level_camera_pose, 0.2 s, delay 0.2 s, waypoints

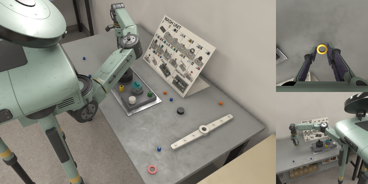R -118 763 1229, 0 100 0, -3 0 100, 32. Base. Camera 824, 0 69 72, 100 0 0
R471691557500600500497500600032 B500500500

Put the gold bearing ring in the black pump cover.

R473681540500600500497500600025
